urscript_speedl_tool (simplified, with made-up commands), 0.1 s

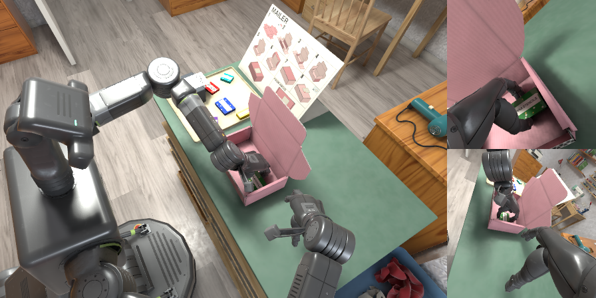R 186 719 245, 0 100 0, 3 0 100, 96, tips 15 -12 123, 24 106 124, 6 106 125, -10 40 67, -21 39 60. L 108 857 443, 0 100 0, -89 0 -45, 50, tips 16 -14 124, 24 -79 125, 6 -79 125, -10 -43 56, -22 -42 51. Base. Camera 876, 0 84 55, 100 0 0

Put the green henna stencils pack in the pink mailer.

right: speedl(in_tool([0.000, 0.000, 0.000, 0.00, 0.00, 0.00]), a=5)
right: rq_move(0)
right: set_thumb([0.000, 0.000, 0.000])
right: set_index([0.000, 0.000, 0.000])
right: set_middle([0.000, 0.000, 0.000])
right: set_ring([0.000, 0.000, 0.000])
right: set_little([0.000, 0.000, 0.000])
left: speedl(in_tool([-0.001, -0.002, 0.004, 0.00, 0.00, 0.00]), a=5)
left: rq_move(116)
left: set_thumb([0.009, 0.016, 0.000])
left: set_index([0.001, -0.018, -0.011])
left: set_middle([0.000, -0.027, 0.000])
left: set_ring([0.000, 0.000, 0.000])
left: set_little([0.000, 0.000, 0.000])
set_base([0.000, 0.000, 0.00])
